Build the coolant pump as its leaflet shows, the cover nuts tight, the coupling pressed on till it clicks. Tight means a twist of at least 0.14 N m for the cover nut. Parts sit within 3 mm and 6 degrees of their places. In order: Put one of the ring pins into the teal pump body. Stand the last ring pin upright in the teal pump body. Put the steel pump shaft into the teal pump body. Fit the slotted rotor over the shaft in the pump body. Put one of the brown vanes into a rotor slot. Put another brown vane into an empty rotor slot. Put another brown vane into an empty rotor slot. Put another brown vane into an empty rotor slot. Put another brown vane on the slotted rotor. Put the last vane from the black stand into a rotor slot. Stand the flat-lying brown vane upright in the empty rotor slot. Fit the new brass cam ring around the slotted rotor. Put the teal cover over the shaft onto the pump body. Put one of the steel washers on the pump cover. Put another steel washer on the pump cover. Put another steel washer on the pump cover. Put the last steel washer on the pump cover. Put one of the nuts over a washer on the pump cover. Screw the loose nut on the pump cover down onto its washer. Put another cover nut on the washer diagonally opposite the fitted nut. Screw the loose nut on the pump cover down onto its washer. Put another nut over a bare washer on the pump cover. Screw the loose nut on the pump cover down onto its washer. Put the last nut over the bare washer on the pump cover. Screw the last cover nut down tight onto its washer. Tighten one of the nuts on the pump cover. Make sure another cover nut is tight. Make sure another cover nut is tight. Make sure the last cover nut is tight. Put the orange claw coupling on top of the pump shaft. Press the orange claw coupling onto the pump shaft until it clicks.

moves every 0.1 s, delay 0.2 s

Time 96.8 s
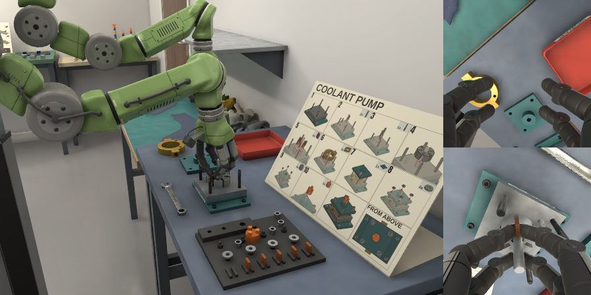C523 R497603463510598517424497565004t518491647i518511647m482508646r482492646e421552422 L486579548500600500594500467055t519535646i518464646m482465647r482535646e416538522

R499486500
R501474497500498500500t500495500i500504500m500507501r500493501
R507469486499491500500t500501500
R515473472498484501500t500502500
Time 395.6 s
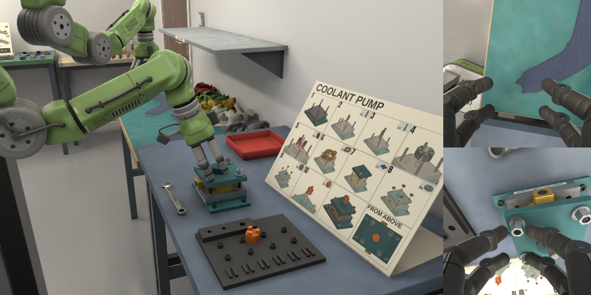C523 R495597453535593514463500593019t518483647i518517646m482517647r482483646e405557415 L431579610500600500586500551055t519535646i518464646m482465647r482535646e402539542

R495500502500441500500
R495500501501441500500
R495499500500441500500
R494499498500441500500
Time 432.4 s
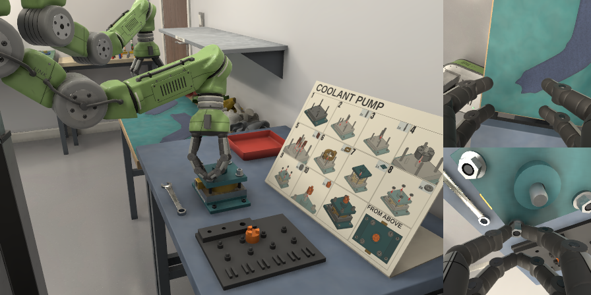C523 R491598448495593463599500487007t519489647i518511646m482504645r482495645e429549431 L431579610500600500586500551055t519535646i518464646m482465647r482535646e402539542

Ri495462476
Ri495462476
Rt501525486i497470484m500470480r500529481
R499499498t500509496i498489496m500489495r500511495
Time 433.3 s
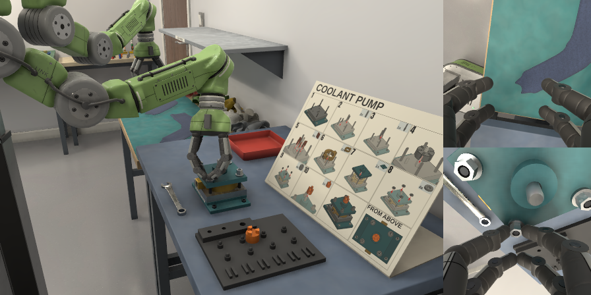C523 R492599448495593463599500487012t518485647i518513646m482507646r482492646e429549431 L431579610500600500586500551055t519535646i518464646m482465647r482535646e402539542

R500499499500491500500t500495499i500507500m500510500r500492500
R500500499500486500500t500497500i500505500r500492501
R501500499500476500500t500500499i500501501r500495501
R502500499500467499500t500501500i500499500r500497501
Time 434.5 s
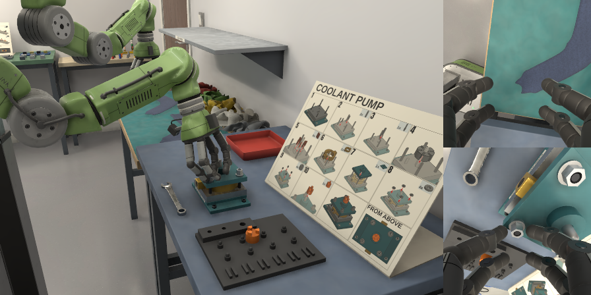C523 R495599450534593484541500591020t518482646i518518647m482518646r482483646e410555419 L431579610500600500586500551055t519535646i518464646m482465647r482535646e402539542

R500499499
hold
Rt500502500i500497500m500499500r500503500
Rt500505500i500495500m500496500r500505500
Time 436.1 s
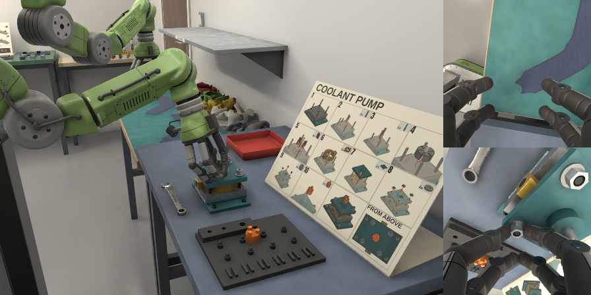C523 R495599449532593480553499585008t518488646i518512646m482507646r482495646e411555420 L431579610500600500586500551055t519535646i518464646m482465647r482535646e402539542

R499499498500513500500
R499499498500508500500
hold
hold
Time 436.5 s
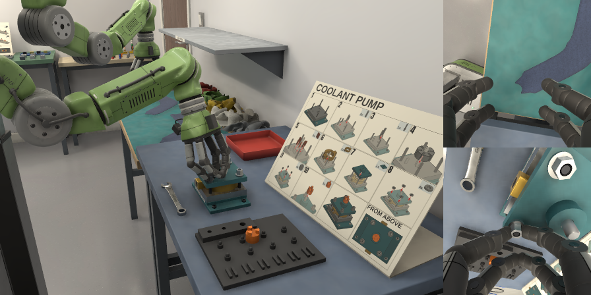C523 R495599449529593475566500575007t517489646i518511646m482506646r482497645e414554422 L431579610500600500586500551055t519535646i518464646m482465647r482535646e402539542

hold
hold
R499499499500503500500
R499499499500505500500
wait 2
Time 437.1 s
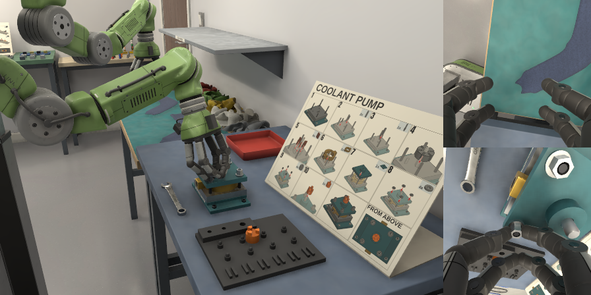C523 R495599449528592474569500573007t517488646i518511646m482506646r482497645e414554422 L431579610500600500586500551055t519535646i518464646m482465647r482535646e402539542

Rt501523488i499469482m500469480r500530480
Rt501508497i500488496m500489495r500511495
R499500498t500499500i500500501m500501500r500499500
Rt500499500i500501500
Rt500499499i500502499m500501499r500499499
Rt500498499i500501499m500501499r500499499
R499500499t500494500i500505500m500506500r500493500
R499498499t501493500i500508500m500510500r500488500
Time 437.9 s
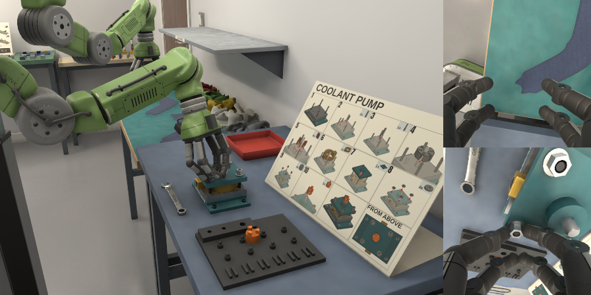C523 R495599449527593474569500572012t517486646i518514646m482509646r482494646e415554422 L431579610500600500586500551055t519535646i518464646m482465647r482535646e402539542

R500489500500498500500t501496500m500509501r500488501
R503481501500495500500i500502500
R515484506500486500500m500503501
R526493510500478500500
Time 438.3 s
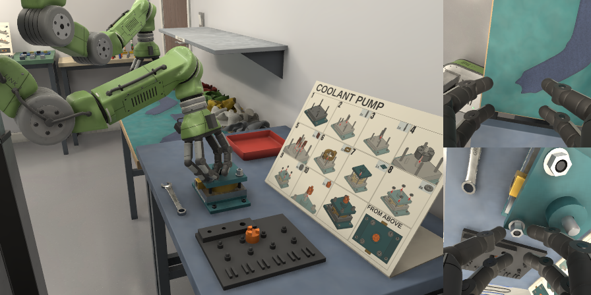C523 R495596449528593474568500573025t518480646i518521646m482517646r482483646e415553423 L431579610500600500586500551055t519535646i518464646m482465647r482535646e402539542

R533500512500473500500
R533503513501473500500m500501500
R527505511501478499500
R520506508501484499500
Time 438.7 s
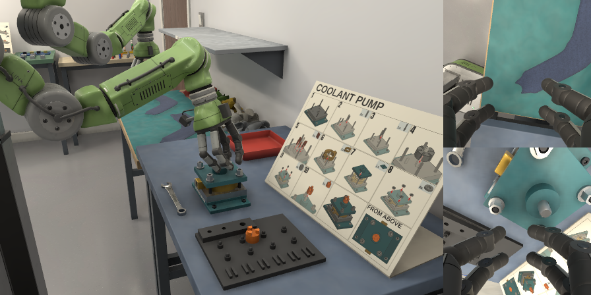C523 R506594454534593484542500591024t518480646i518520646m482519647r482481646e421552425 L431579610500600500586500551055t519535646i518464646m482465647r482535646e402539542

R509507503500491499500
R502507500
R499507499
R499505499
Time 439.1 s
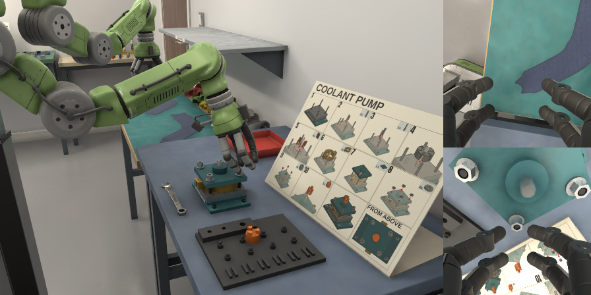C523 R513597457537593491524500597024t518480646i518520646m482519647r482481646e424553426 L431579610500600500586500551055t519535646i518464646m482465647r482535646e402539542

hold
hold
hold
hold
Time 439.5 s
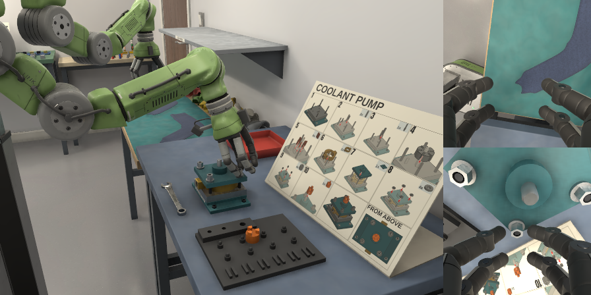C523 R513599457537592491524500597024t518480646i518520646m482519647r482481646e423553426 L431579610500600500586500551055t519535646i518464646m482465647r482535646e402539542

Rt501501501i500498501m500497500r500502501
Rt501504501i500496501m500495500r500504501
Ri500495500m500495500r500505500
Rt500505500i500494500m500495500r500506500
Rt500506500i500494500m500494500r500506500
Rt500506500i500494500r500506500
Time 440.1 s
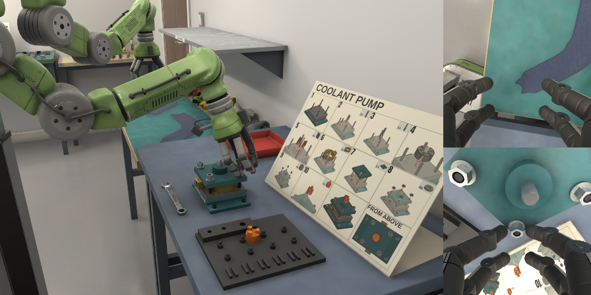C523 R513599457537592491524500597017t519483647i518516647m482515647r482485647e423553426 L431579610500600500586500551055t519535646i518464646m482465647r482535646e402539542

Rt500506500i500499500m500494500r500506500
Rt500501499m500494499r500506499
Rm500494500r500505500
R500500499500505500500t500509496i500488495m500492496r500509496
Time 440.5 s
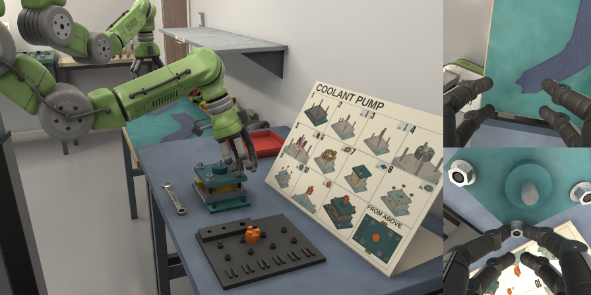C523 R513598457537592491524500597010t519488648i518514648m482509647r482491647e423553426 L431579610500600500586500551055t519535646i518464646m482465647r482535646e402539542

R500500498500510500500t500521491i500471486m500477487r500524486
R499499498500512500500t500530483i500459473m500464473r500536472
R499499498500512500500t500532480i500457470m500462470r500538469
R499499498501512500500m500463472r500537471
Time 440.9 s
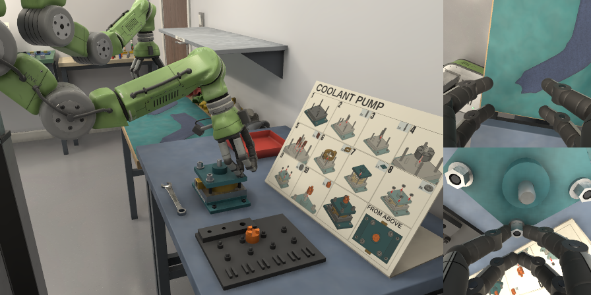C523 R513599457536592488533500595007t519489647i518512647m482505646r482495646e425553427 L431579610500600500586500551055t519535646i518464646m482465647r482535646e402539542

R499499498501512500500t500531481
R499499498500512500500
R499499499500512500500
R499499499500508500500
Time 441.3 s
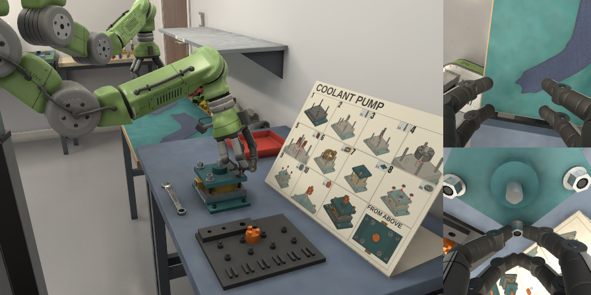C523 R513599456533593482548500588006t519490646i518512647m482505645r482496645e427552429 L431579610500600500586500551055t519535646i518464646m482465647r482535646e402539542

hold
hold
R499499499500504500500
R499499499500509500500
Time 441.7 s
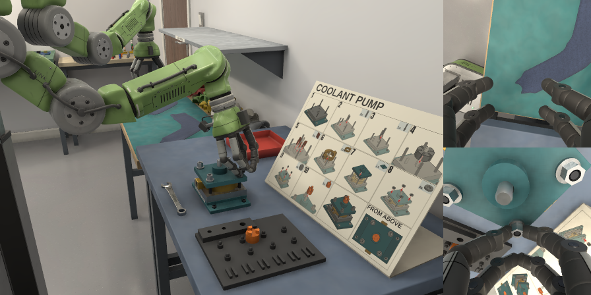C523 R513599456531593479556500583006t518490647i518512647m482505645r482496645e428552429 L431579610500600500586500551055t519535646i518464646m482465647r482535646e402539542

R499499499500511500500
R499499499500511500500
R499499499501510500500
R499499499501510500500
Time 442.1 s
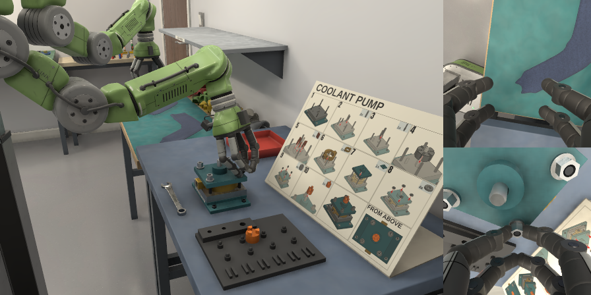C523 R513599455529593475565500576006t518490647i518512646m482505645r482496645e430551431 L431579610500600500586500551055t519535646i518464646m482465647r482535646e402539542

R499499499500507500500
hold
hold
R499499499501504500500
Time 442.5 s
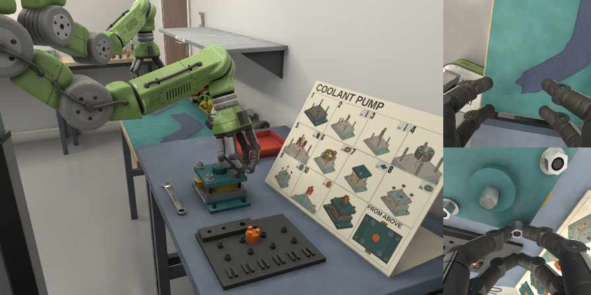C523 R512599455526593472573500568006t518490647i518512646m482505645r482496645e431550432 L431579610500600500586500551055t519535646i518464646m482465647r482535646e402539542

R499499499501509500500
R499499499500511500500
R499499499500511500500
R499499499500511500500
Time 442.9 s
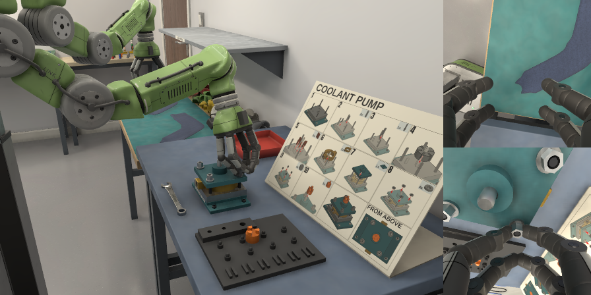C523 R512599455523593471578500562006t518489647i518511646m482505645r482496645e433549433 L431579610500600500586500551055t519535646i518464646m482465647r482535646e402539542

R499499499500510500500
R499499499500507500500
hold
hold
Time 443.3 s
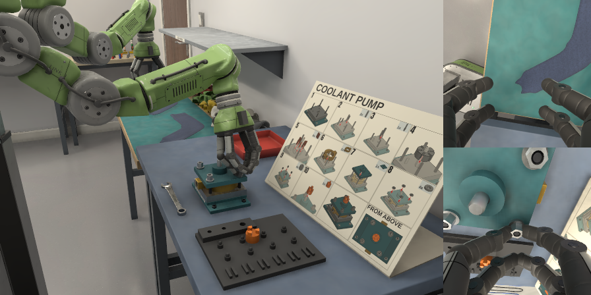C523 R512599455519593467586500551006t518489647i518511646m482505645r482496645e435548434 L431579610500600500586500551055t519535646i518464646m482465647r482535646e402539542

R499499499500505499500i499458471
R499499499500510499500
R499499499501512500500e508492504
R499499499501512500500i499458471
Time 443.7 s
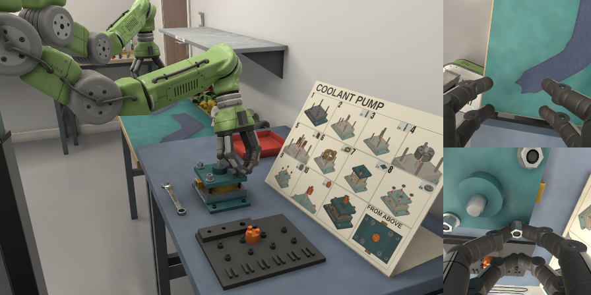C523 R511599455518592466589500546006t518489647i518511646m482505645r482496645e436548435 L431579610500600500586500551055t519535646i518464646m482465647r482535646e402539542

R499499499500508500500i499459471
Ri499458471
R500499499i498458471
Ri498458471
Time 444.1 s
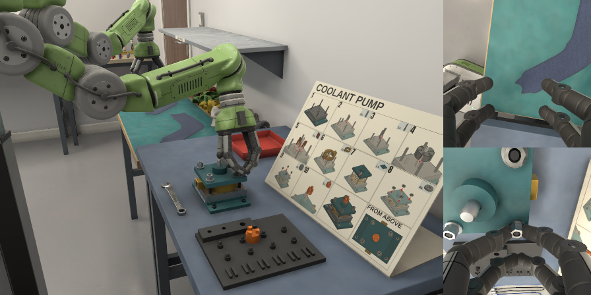C523 R511599454513593465594500534006t518489647i518511646m482505645r482496645e437546436 L431579610500600500586500551055t519535646i518464646m482465647r482535646e402539542

R500499499500501500500i498458471
R500499499500504500500i498458471
R499499499500508500500i498458471
R499499499501510500500i498458471
R499499499501510500500i498458471
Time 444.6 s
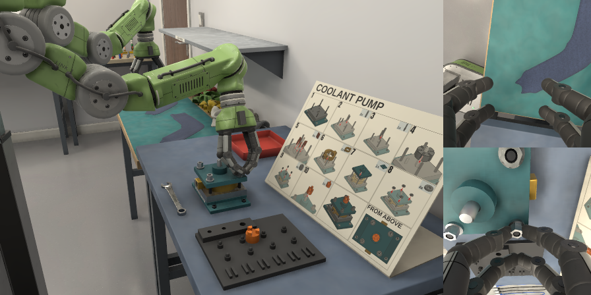C523 R511599454511593464596500529006t517489647i518511646m482505645r482496645e438546436 L431579610500600500586500551055t519535646i518464646m482465647r482535646e402539542

R499499499500507500500t502532480i498458471
Ri498459471
R500499499i498459471
Ri497458471
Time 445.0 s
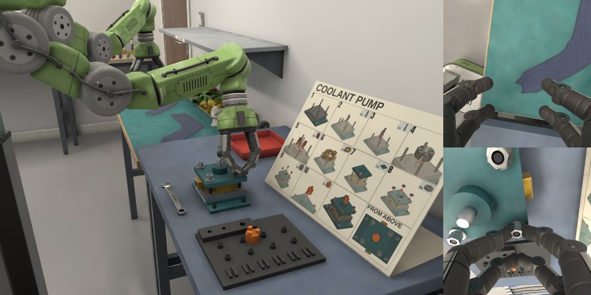C523 R511599454508593463598500521007t518489647i518511646m482505645r482496645e440545437 L431579610500600500586500551055t519535646i518464646m482465647r482535646e402539542

R500499499500502500500i497459471
R499499499500506500500i497458471
R499499499500510500500i497458471
R499499499500508500500i497458471
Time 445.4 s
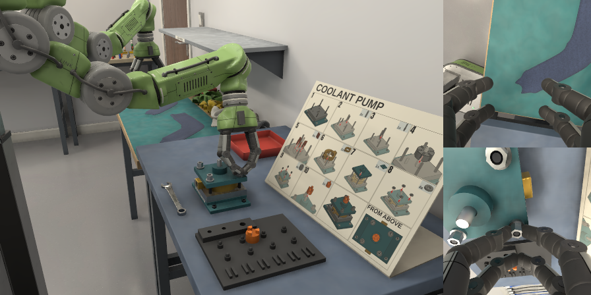C523 R510599454507593463598500517007t518489647i518512646m482505645r482496645e440544437 L431579610500600500586500551055t519535646i518464646m482465647r482535646e402539542

R500499499500504500500i497459471
R500499499i497459471
Ri497459471
R500499499501501500500i497459471
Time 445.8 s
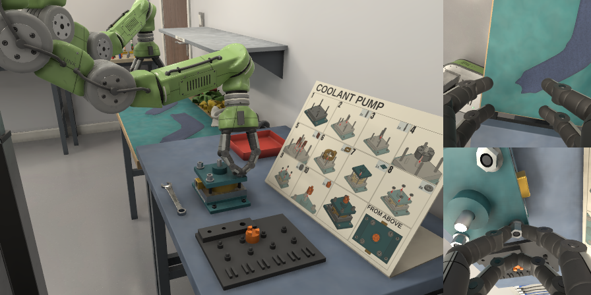C523 R510599454504593462599500511007t518489647i518511646m482505645r482496645e442544438 L431579610500600500586500551055t519535646i518464646m482465647r482535646e402539542

R499499499501505500500i497459471
R499499499500509500500i497459471
R499499499500508500500i496458471
Ri496459472
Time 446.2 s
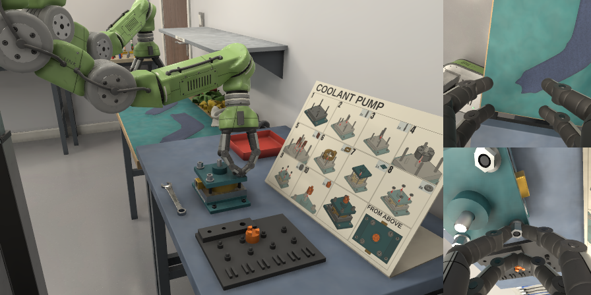C523 R510599454502593463600500505007t518489647i518511646m482505645r482496645e443543438 L431579610500600500586500551055t519535646i518464646m482465647r482535646e402539542

Ri496459472
Ri496459472
R500499499500501500500i496459472
R500499499500505500500i496459472
R499499499500508500500i496459472
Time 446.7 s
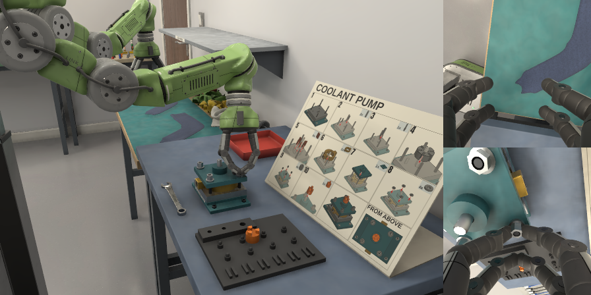C523 R510599454501593462600500502006t518489647i518511646m482505645r482496645e443543438 L431579610500600500586500551055t519535646i518464646m482465647r482535646e402539542

R499499499500507500500i496459472
Ri496459472
Ri496459472
Ri496459472
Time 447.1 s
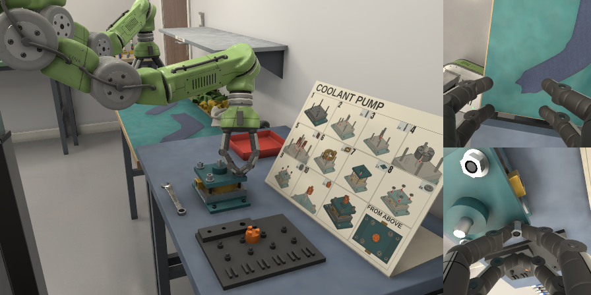C523 R510599454497593462600500494006t518489647i518511646m482505645r482496645e444542439 L431579610500600500586500551055t519535646i518464646m482465647r482535646e402539542

Ri496459472
R500499499501504499500i495459472
R499499499501507499500i495459472
R499499499500506500500i495459472
R500499499i495459472
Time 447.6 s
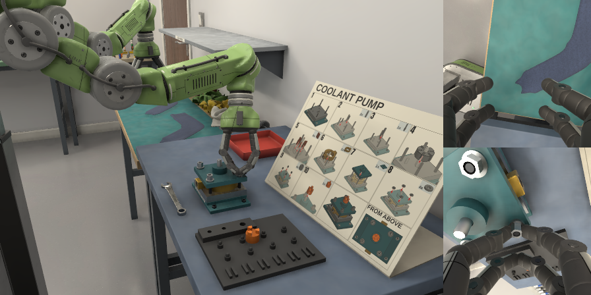C523 R509599454496593463599500490006t518489647i518511646m482505645r482496645e445542439 L431579610500600500586500551055t519535646i518464646m482465647r482535646e402539542

Ri495459472
Ri495459472
Ri495459472
R500499499501504499500i495459472
R499499499500506499500i495459472
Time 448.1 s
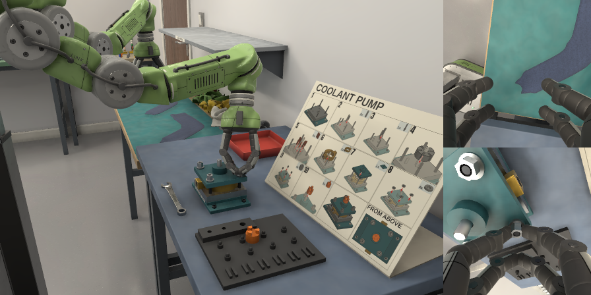C523 R509599454495593463599500488006t518489647i518511646m482505645r482496645e445542439 L431579610500600500586500551055t519535646i518464646m482465647r482535646e402539542

R500499499500505500500i495459472
R500499499i495459472
Ri495459472
Ri494459472
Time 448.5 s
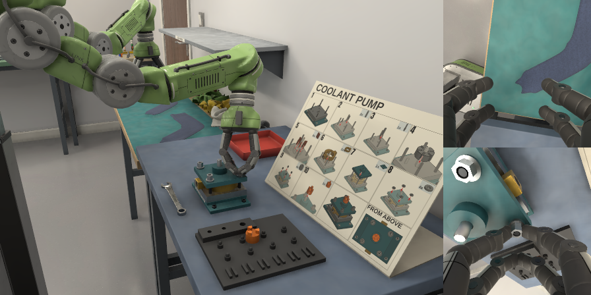C523 R509599454493593463598500482006t518489647i518511646m482505645r482496645e446541439 L431579610500600500586500551055t519535646i518464646m482465647r482535646e402539542

Rt501525486i497467481m500471481r500529480
Rt500509496i498488495m500489495r500511495
R500499499500499500500t500499500i500501500m500501500r500499500
R500499499500498500500t500499500
R500499499500497499500t500499500i500502500m500501500r500499500
R499500499501497499500t500499500i500502500m500501500r500499500
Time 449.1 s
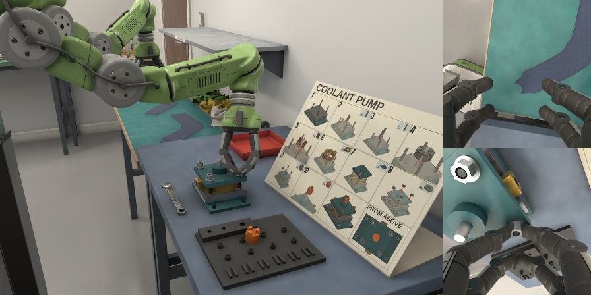C523 R509599454493593463599500483010t518486648i518512647m482507646r482494646e446541439 L431579610500600500586500551055t519535646i518464646m482465647r482535646e402539542

R499500499501495500500t501496499i500505500m500507500r500493500
R500499499500491500500t501495499i500505500m500509500r500491500
R500499499500486500500t501497499i500503500r500491500
R501500499500477500500m500505501r500494501
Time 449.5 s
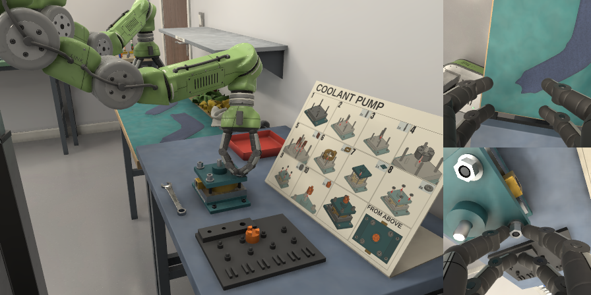C523 R510599454496593463599500490016t518483647i518515647m482510646r482490646e445542439 L431579610500600500586500551055t519535646i518464646m482465647r482535646e402539542

R502500499500467500500t500501500m500503501
R502499499500461500500
R501499500500459500500r500499500
R502500500500458499500
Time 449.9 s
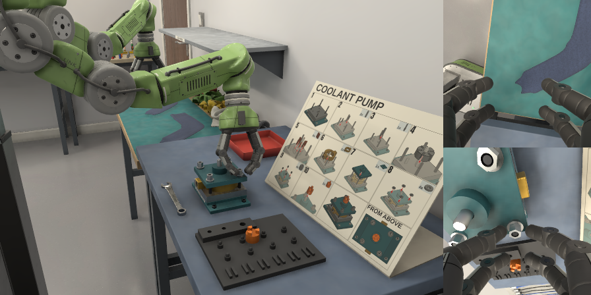C523 R511599455510593464596500527020t519482647i518518647m482517647r482483647e438546436 L431579610500600500586500551055t519535646i518464646m482465647r482535646e402539542

R502500501500458499500
R502500501500458500500
R501499502500461500500
R500500501500475499500
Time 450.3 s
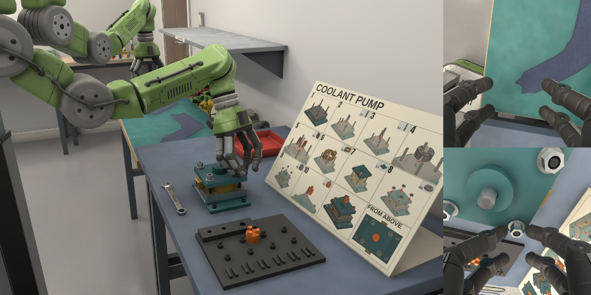C523 R513598456529593476563500577020t519482647i518518647m482517647r482482647e428551430 L431579610500600500586500551055t519535646i518464646m482465647r482535646e402539542

R500499500500490499500
hold
hold
Rt500503500i500497500m500497500r500503500
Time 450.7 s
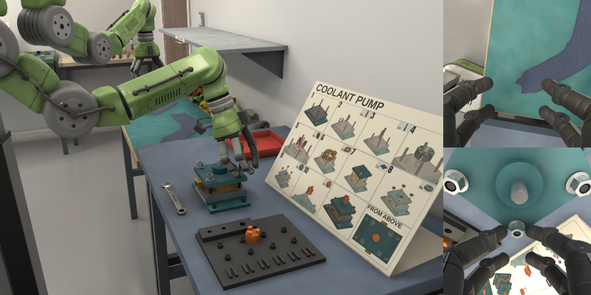C523 R513598457535593486537500593020t519482647i518518647m482517647r482482647e425552427 L431579610500600500586500551055t519535646i518464646m482465647r482535646e402539542

R499500498t500505500i500495500m500495500r500505500
Rt500505500i500495500m500495500
Rt500505500i500495500m500495500r500505500
R499499499t500505500i500499500m500495500r500505500
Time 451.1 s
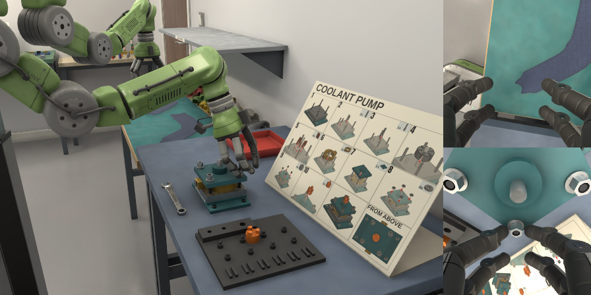C523 R513599457535593486538500593013t519485647i518515647m482515647r482485647e425552427 L431579610500600500586500551055t519535646i518464646m482465647r482535646e402539542

Rt500501500m500495500r500505500
R499499499500501500500t500500499m500494500r500505500
R499500499500505500500m500494500r500505500
R499500499500510500500t500503499i500497499m500498499r500501499
